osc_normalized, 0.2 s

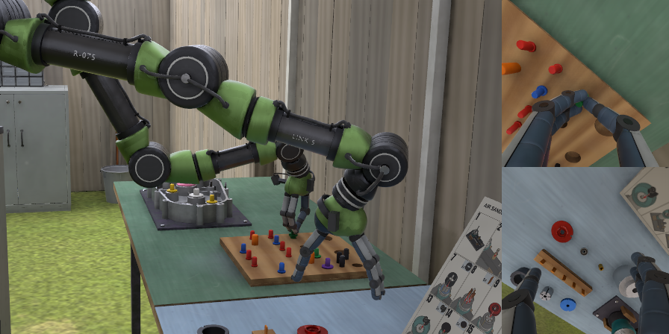R 707 -237 133, 0 -1 -100, 94 -34 0, 126, tips 0 -75 146, 12 74 147, -12 74 147. L 612 374 48, -5 -6 -100, 56 82 -8, 0, tips 0 5 145, 12 -6 146, -12 -11 147. Base. Camera 668 -1392 567, -10 97 -20, 99 11 3

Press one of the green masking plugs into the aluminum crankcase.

[0.000, 0.000, 0.000, 0.000, 0.000, 0.000, -1.00, 0.000, 0.000, 0.000, 0.000, 0.000, 0.000, 0.000, 0.000, 0.000, -0.004, -0.002, 0.082, 0.000, 0.000, 0.000, 1.00, 0.000, 0.006, 0.000, 0.000, 0.000, 0.000, 0.000, 0.000, 0.000, 0.000, 0.000, 0.000]
